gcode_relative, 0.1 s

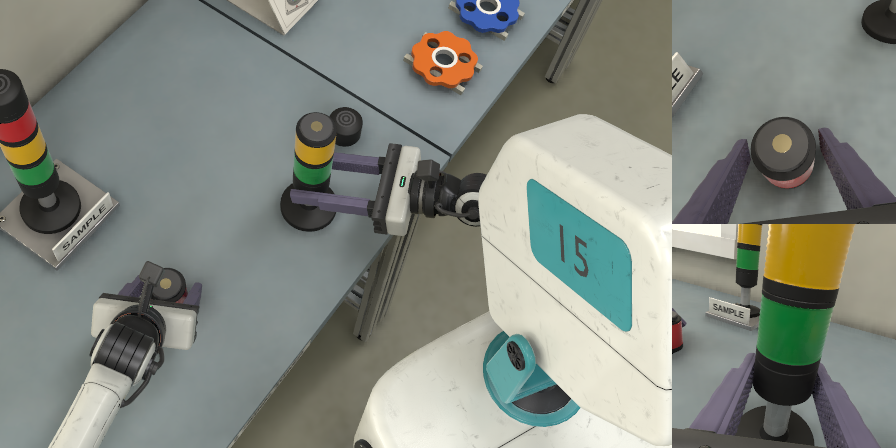R 532 -16 85, 66 72 -21, 74 -67 0, 55. L 485 233 31, 53 -38 -76, -59 -81 0, 72. Base. Camera -37 349 1249, 37 -28 -89, -49 -87 7

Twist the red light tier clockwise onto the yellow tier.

T1 G91 G1 X0.0 Y0.0 Z0.0 A0.0 B0.0 C0.0 S43.0
T2 G91 G1 X0.2 Y-0.1 Z-0.3 A0.0 B0.2 C0.0 S43.1
